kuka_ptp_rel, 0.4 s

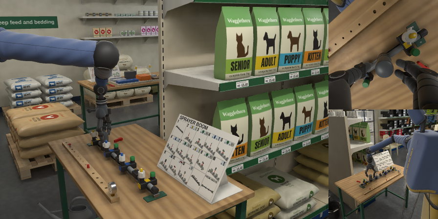R joints 65 79 -85 109 -73 -11 111, 560 -584 968, 0 0 -100, 99 13 0, 63, tips 0 -44 176, 15 42 178, -15 42 178. Torso joints 915. Base. Camera -946 -1317 1584, 93 23 -28, 24 -97 -1

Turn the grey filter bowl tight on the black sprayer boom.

PTP_REL {A1 1.22, A2 0.06, A3 -1.10, A4 -0.11, A5 -0.03, A6 0.32, A7 -40.57}
GRIP(64.5)
SET_torso({t1 -2.4})
